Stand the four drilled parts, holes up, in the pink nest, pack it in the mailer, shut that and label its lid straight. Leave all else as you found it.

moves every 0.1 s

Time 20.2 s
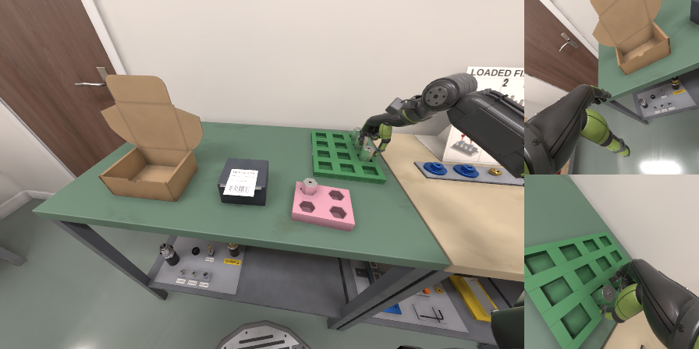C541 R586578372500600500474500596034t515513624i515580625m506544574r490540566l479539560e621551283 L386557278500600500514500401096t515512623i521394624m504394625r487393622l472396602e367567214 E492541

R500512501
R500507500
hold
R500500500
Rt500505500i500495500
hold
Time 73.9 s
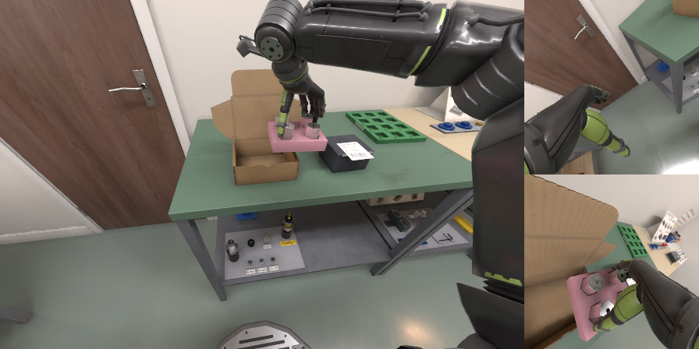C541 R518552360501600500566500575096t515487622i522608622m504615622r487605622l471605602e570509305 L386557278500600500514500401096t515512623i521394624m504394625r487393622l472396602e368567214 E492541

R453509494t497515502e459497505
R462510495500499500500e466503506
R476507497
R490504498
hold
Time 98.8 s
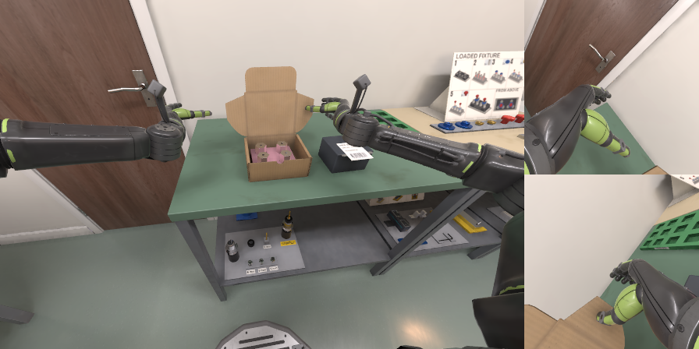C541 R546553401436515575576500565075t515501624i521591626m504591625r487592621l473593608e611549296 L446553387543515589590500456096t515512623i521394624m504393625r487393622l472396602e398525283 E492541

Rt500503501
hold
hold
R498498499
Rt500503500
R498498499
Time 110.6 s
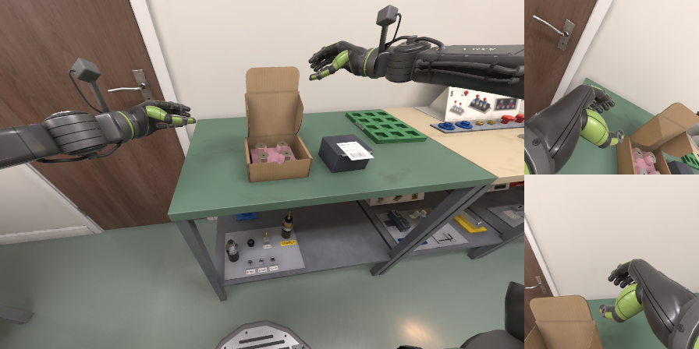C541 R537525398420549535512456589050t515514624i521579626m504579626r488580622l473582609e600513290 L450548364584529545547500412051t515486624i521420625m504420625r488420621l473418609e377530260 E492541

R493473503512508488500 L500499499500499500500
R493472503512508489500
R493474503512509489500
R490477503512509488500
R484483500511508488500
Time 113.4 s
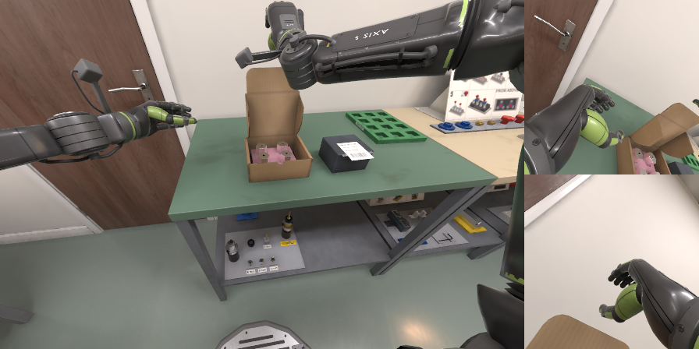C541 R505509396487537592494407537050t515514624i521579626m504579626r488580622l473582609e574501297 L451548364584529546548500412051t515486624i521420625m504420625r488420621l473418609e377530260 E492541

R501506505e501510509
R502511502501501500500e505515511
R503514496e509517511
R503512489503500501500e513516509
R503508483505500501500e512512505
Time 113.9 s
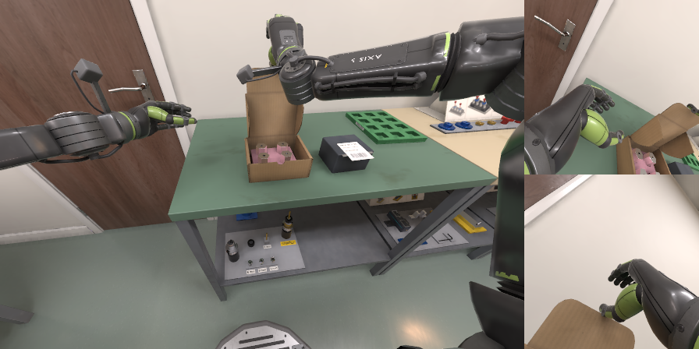C541 R506515394487534593495406533048t515516624i521579626m504579626r488580622l473582609e578508301 L451548364584529546548500412051t515486624i521420625m504420625r488420621l473418609e377530260 E492541

R504506480507500501500e509508502
R503506479508500501500e507506501
R503508480508500501500t499493501e506506501
R503512481507500501500t499491501e506507502
R503517481506500501500t500489501e509512505
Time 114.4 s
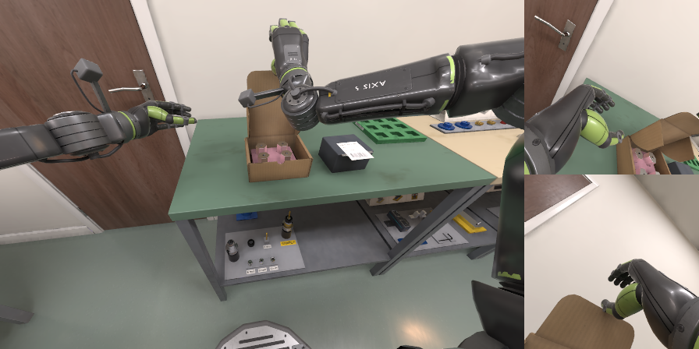C541 R507516384487519597497402519040t515525624i521579626m504579626r488580622l473582609e582511302 L450548364584529546548500412051t515486624i521420625m504420625r488420621l473418609e377530261 E492541

R503521481505499501500t500485501e510518508
R503526486503500500500t500481501e507519509
R502530492501500500500t500476501e501516509
R501530496501500500500t500476500e499512508
R502526496t500484499e498511507
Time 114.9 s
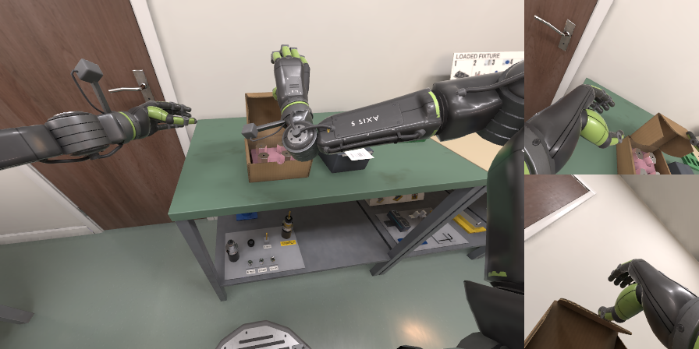C541 R508528377486515598498401514056t515508624i521579626m504579626r488580622l473582609e585518305 L450548364584529546548500412051t515486624i521420625m504420625r488420621l473418609e377530260 E492541

R502522495e499509506
R502517495498500499500t500495500
R501510496495500499500t500497500
R501504497491500498500t499498500
R501494500487500498500t499499500
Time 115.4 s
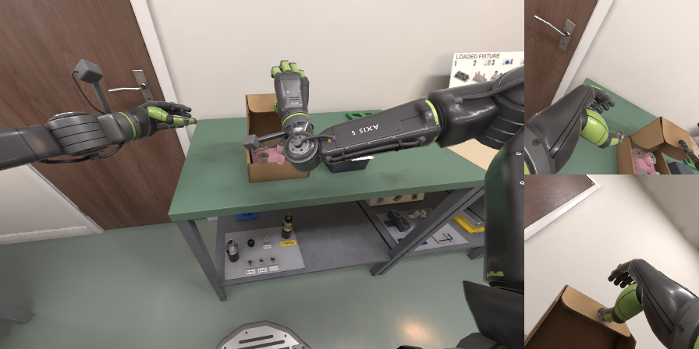C541 R509534375487524596496403523056t515508624i521579626m504579626r488580622l473582609e586520306 L451548364584529546548500412051t515486624i521420625m504420625r488420621l473418609e377530260 E492541

R500485502484500498500t499500500e506481485
R500480503483500497500t499501500e504477483
R500479503482500497500t499501500e502477483
R500481505481500498500t500501500e500479485
R500483505481500498500t500502500e497481486
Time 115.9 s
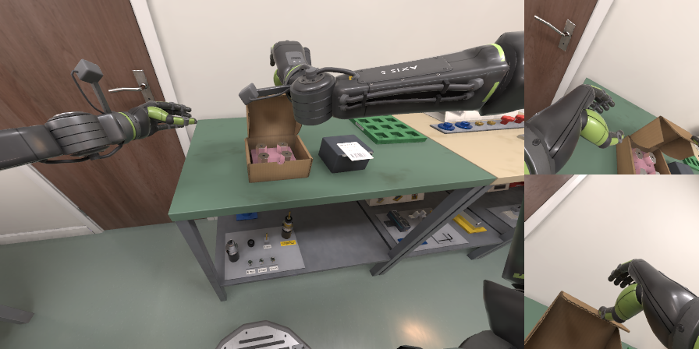C541 R508526377489555583492416554053t515511624i521579626m504579626r488580622l473582609e588509297 L451548364584529546548500412051t515486624i521420625m504420625r488420621l473418609e377530260 E492541

R500485505481500497500t500502500e494482488
R500486504482500497500t500503500e491483490
R499488505482500498500
R500491507481500498500t500504500i500497500m500497500r500497500l500497500
R500494508481500498500t501505500m501498500
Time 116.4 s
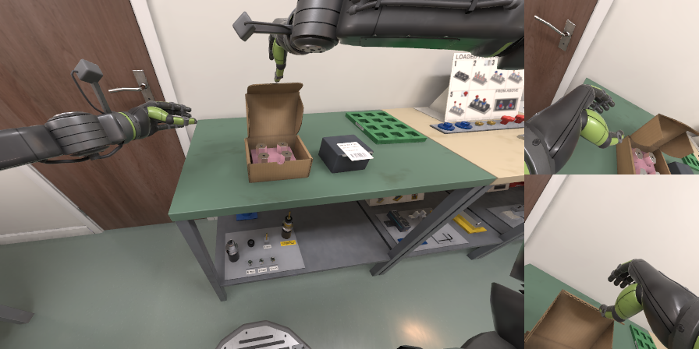C541 R508521380492580559489440579048t515515624i521578626m504578625r488578622l473580609e583501293 L450548364584529546548500412051t515486624i521420625m504420625r488420621l473418609e377530260 E492541

R499496508482500498500t500503500m500498500
R499497508482500497500t500507499i500496499m500498499
R500497507483500497500t499500500i500499500m500499500
R500498505487500498500t500499500
R500499503491500499500
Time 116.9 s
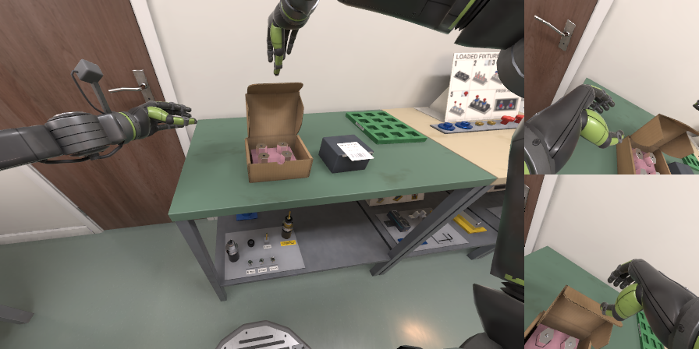C541 R507521383496594533487466593043t515518624i521576626m504576625r488577622l473579609e573501297 L451548364584529546548500412051t515486624i521420625m504420625r488420621l473418609e377530260 E492541

hold
hold
hold
hold
R501501502497500500500
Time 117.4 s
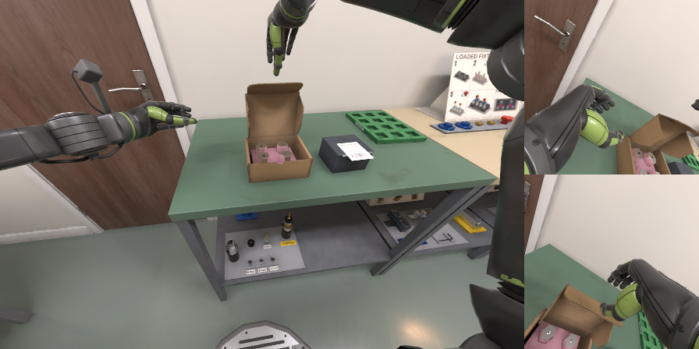C541 R507521383496595531487469594043t515518624i521576626m504576625r488577622l473579609e571502298 L451548364584529546548500412051t515486624i521420625m504420625r488420621l473418609e377530260 E492541

R500504506493500499500
R498509510489500498500
R497513512486500498500t500497500i500503500m500503500r500502500l500502500
R498516507487500498500
R500517500490500499500r500502500
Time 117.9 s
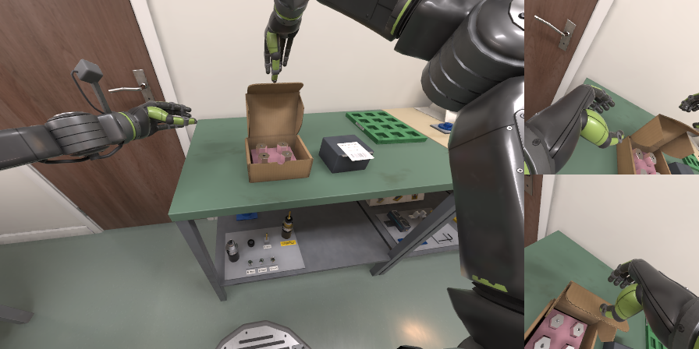C541 R506528387499600510486490599048t515516624i521578626m504579625r488579622l473581609e560506304 L451548364584529546548500412051t515486624i521420625m504420625r488420621l473418609e378530260 E492541

R503518495491500499500e494505504
R503518492491500499500
R503519492491500499500t500499500
R502520493491500499500t500501500i500499500r500497500l499498500
R503517491493500499500t500506500i500496500m500498500
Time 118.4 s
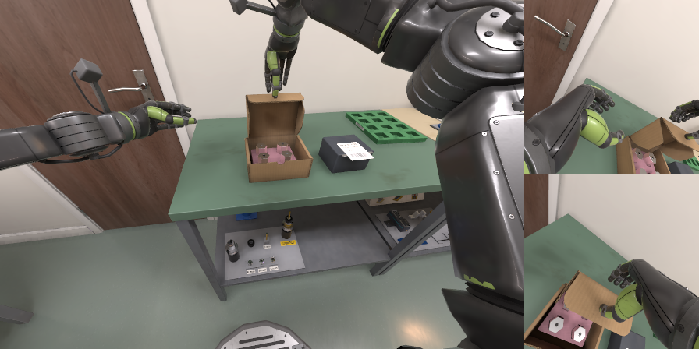C541 R507538383501600493486507599048t515516624i521578626m504579625r488578622l473580609e558509307 L451548364584529546548500412051t515486624i521420625m504420625r488420621l473418609e377530260 E492541

R503514488496500499500t501513499i499493499m500496499r500498500l500498500
R504510484501501500500t501519497i499490498m500494499
R504509480506501501500t500496500i500501500m500499500
R505509477512500501500t500490501e536490484
R505512475516500502500t500487502i501505501e537489480
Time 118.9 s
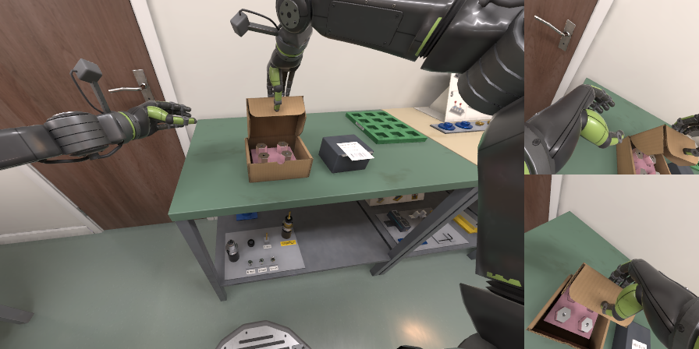C541 R509543374500600504487497599042t515519624i521576625m504576625r488577622l473579609e571507303 L450548364584529546548500412051t515486624i521420625m504420625r488420621l473418609e377530260 E492541

R504513474517500503500t500492501
R504516475518500503500i500501500
R503518477518499502500i500499500
R502519478518499502500
R502521481517500502500t500505500i500497500m500499500r500494500l500495500
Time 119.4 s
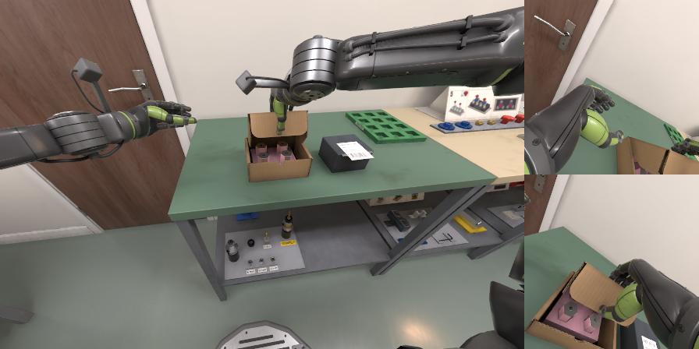C541 R510552363496593536487463592049t515513625i521577626m504577625r488577622l473578609e586505295 L450548364584529546548500412051t515486624i521420625m504420625r488420621l473418609e377530260 E492541

R503522483518500503500t501510499i499496499m500498500e508505500
R503522485518500503500r500496500
R503522486516500502500t501510499i500496500m500498500r500499500l500497500
R502520489513500502500i500496500m500497500r500498500
R502517492509500502500l500497500
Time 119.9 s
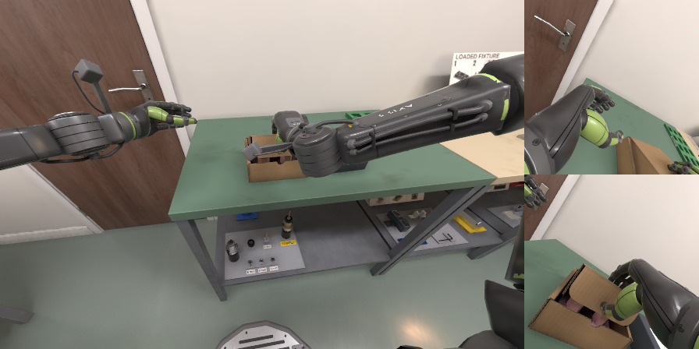C541 R510563356491579561489439578039t515520624i521574626m504574625r487572622l473572609e588510297 L450548364584529546548500412051t515486624i521420625m504420625r488420621l473418609e377530261 E492541

R502515493i500496499m500497499
R502513493498501499500t500504500l500498500e496502504
R502511493495501499500t499502500i500498500m500498500e497498500
R502510492493500499500i500499500m500499500
R502510491491500498500t500501500i500499500m500499500
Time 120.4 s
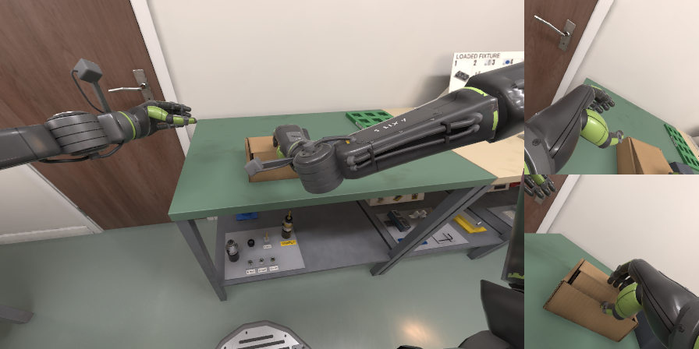C541 R511570352492583556488444582037t515521624i521573625m504573625r487571622l473570609e588511299 L450548364584529546548500412051t515486624i521420625m504420625r488420621l473418609e377530260 E492541

R502509491490500498500t501499500i500501500m500501500r500501500l500501500
R501509491491500499500t501496500i500503500m500502500r500503500l500503500
R501509492492500499500t500494500i500505500m500504500r500505500l500506500
R501509494493500499500t500490500i500510500m500510500r500513500l500513500
R501507496495500500500m500510499
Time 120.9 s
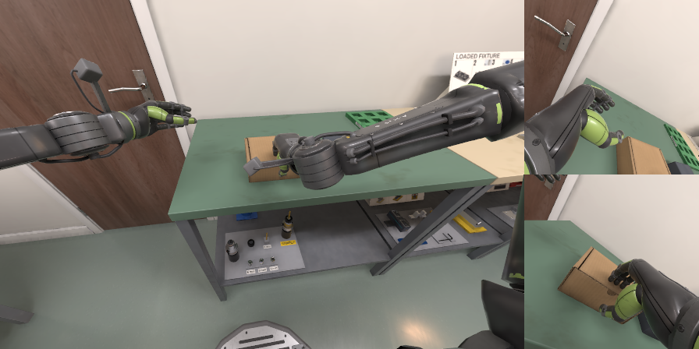C541 R512575348494590543488457589053t515513624i521581625m504582625r487581622l473580609e588511299 L450548364584529546548500412051t515486624i521420625m504420625r488420621l473418609e377530260 E492541

R501504498497500500500t500494500m500508499
R501502499i500502500m500505500l500504500
R501501499m500501500
Ri500501500m500498501
Rm500497500
Rm500497500
hold
R501498499m500496500
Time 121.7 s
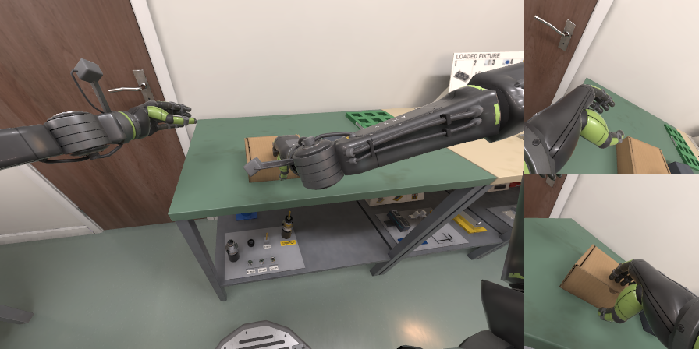C541 R512576348494591541487458590062t515509624i521584625m504587625r487585622l473586609e588512299 L450548364584529546548500412051t515486624i521420625m504420625r488420621l473418609e377530260 E492541

R501496499e500495497
R501491499m500496500
R501485499m500499500
R501478499m500501500
R502475500
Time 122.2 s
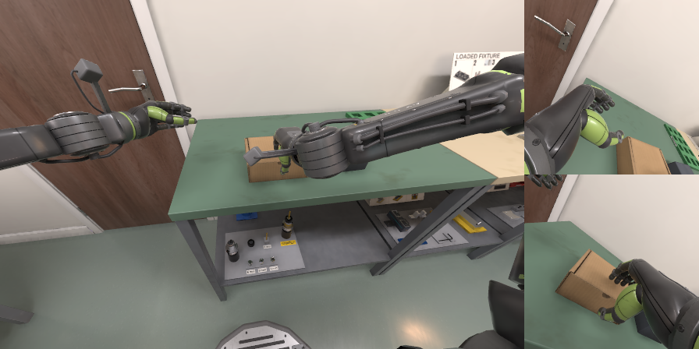C541 R512569347494591541487459590060t515509624i521585625m504583625r487585622l473586609e590509296 L451548364584529546548500412051t515486624i521420625m504420625r488420621l473418609e377530260 E492541

R511477501501500500500
R524482503502499500500e526502481
R537488504504499501500e541518480
R547491506505499501500e551534478
R552494507506499501500e553545474
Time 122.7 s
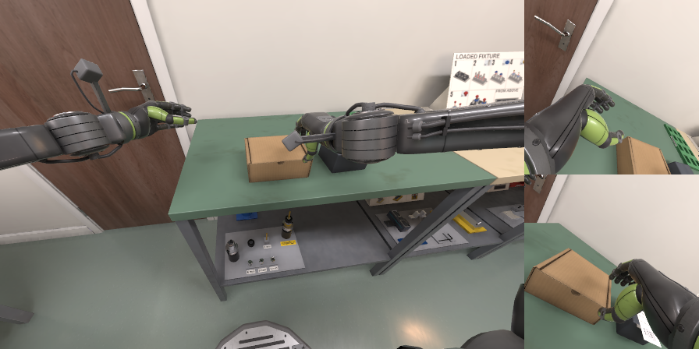C541 R529562350493588546487453587060t515509624i521585625m504584625r487585622l473586609e606515286 L450548364584529546548500412051t515486624i521420625m504420625r488420621l473418609e377530260 E492541

R552494507506498501500e548548469
R551494506506498501500e542547464
R551494506506499501500e535550463
R550498501505499501500
R548503494505499501500
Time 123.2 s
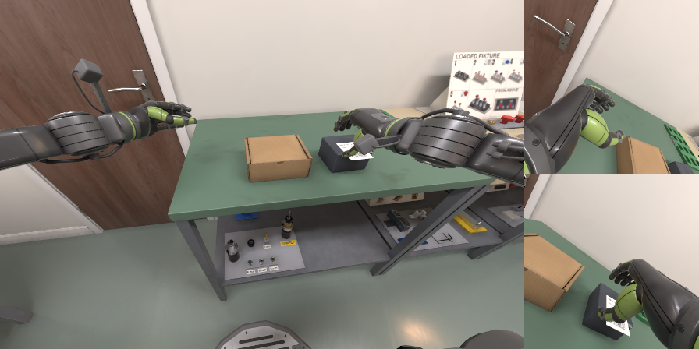C541 R556560353490583555485444582060t515509624i521585625m504584625r487585622l473586609e627542267 L450548364584529546548500412051t515486624i521420625m504420625r488420621l473418609e377530260 E492541

R543508484506499501500
R537512477505499500500
R527511479504499500500
R517508486
R507504494501500500500
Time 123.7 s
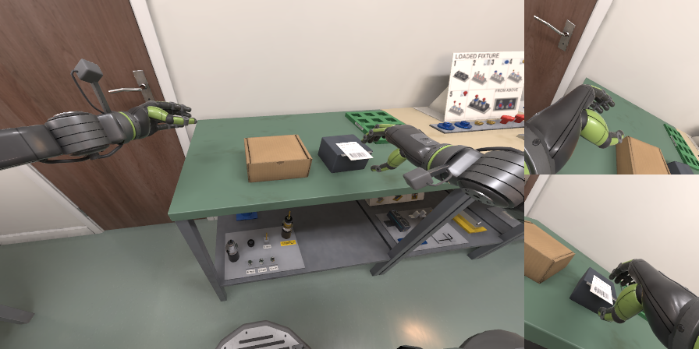C541 R571566345488579561484438577060t515509624i521585625m504584625r487585622l473586609e632565246 L450548364584529546548500412051t515486624i521420625m504420625r488420621l473418609e377530261 E492541

hold
R500499500
hold
hold
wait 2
R498499500
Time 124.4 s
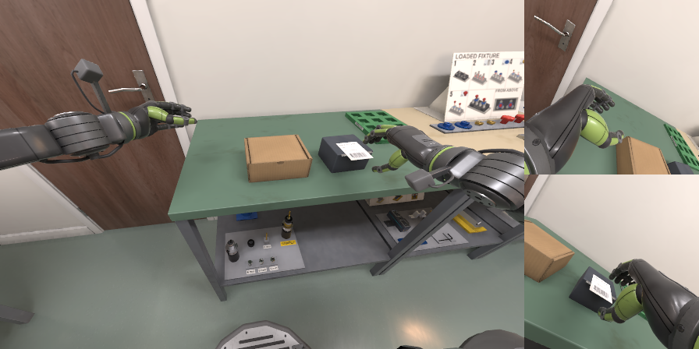C541 R572566345488578561484438577060t515509624i521585625m504584625r487585622l473586609e632566244 L450548364584529546548500412051t515486624i521420625m504420625r488420621l473418609e377530261 E492541

hold
R498500500
hold
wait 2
Ri500501500m500501500
Rt500495501i501506501m500504501r500493499l500499500
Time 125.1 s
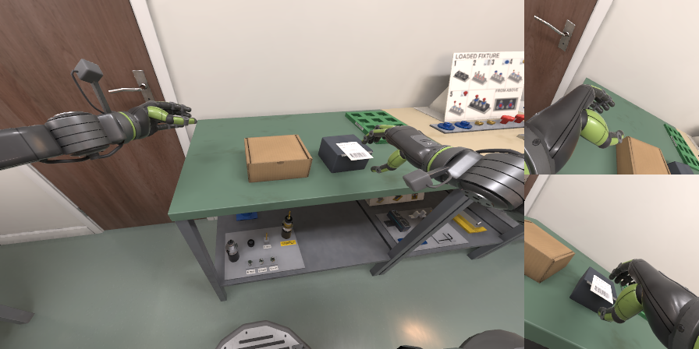C541 R571566345488578561484438577061t515509624i521585625m504585625r487585622l473586609e632566245 L450548364584529546548500412051t515486624i521420625m504420625r488420621l473418609e377530261 E492541

Rt500488500i501511501m501511501r501472488l502482500
Rt500483499i502517499m502517500r502457465l505461487
Rt500484498i502514498m502517499r502466451l506456462
Rr501486460l503474454
Rl501494467
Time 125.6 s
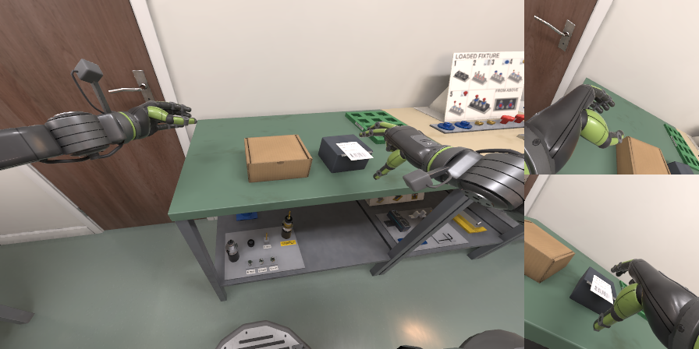C541 R571566345488578561484438577096t515488623i524605624m506605625r490540569l479538567e632566245 L450548364584529546548500412051t515486624i521420625m504420625r488420621l473418609e377530261 E492541

Ri500501500r501500495l500500489
Rr501500498l501500498
Rl501500498
Rr500500499l501500498
Rt500502500i500499500m500499500l500501498
R500501499502500501500t500507502i500497501m500496501r500500499l500501498
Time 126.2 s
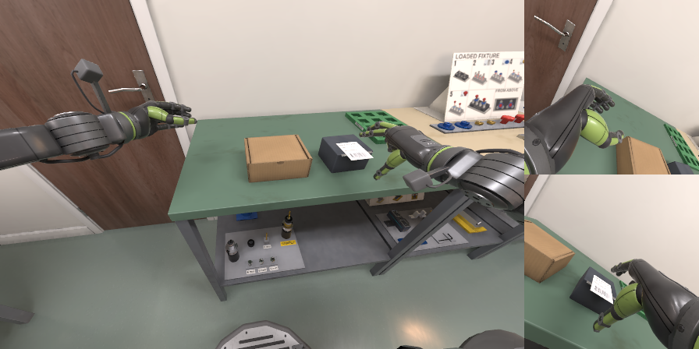C541 R571566345488578561484438577096t515488623i524605625m506605625r490540566l479539560e632566245 L450548364584529546548500412051t515486624i521420625m504420625r488420621l473418609e377530261 E492541

R500504498505500501500t500509502i500491501m500490500r499500500l500501500
R501507498507501501500t500513501i500487501m500488500e497517490
R501509498509501502500t500510500i500488500m500489500r500500501e496518487
R502510498510501502500i500490500m500488500e496515484
R502510498509501501500i500490500m500488500e497512485
